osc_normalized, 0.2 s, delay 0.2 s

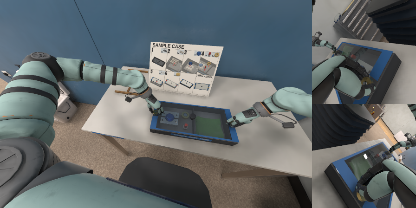R 413 -284 921, 0 -1 -100, -29 96 0, 1, tips 16 35 101, 17 43 103, 3 53 105. L 396 107 922, 0 0 -100, 26 97 0, 19, tips 17 -25 104, 17 -56 105, 3 -58 105. Base. Head 14 49. Camera 110 19 1401, 57 16 -80, 25 -97 -2

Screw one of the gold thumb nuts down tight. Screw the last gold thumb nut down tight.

[0.007, 0.004, -0.003, 0.000, -0.002, -0.232, 1.00, -0.001, 0.008, 0.001, -0.004, -0.014, -0.001, 0.002, -0.008, 0.002, 0.000, 0.006, 0.002, -0.009, -0.002, -0.229, 1.00, -0.005, 0.007, -0.002, 0.000, 0.000, 0.000, 0.000, 0.004, -0.006, 0.000, 0.000, 0.000, 0.000, 0.000]
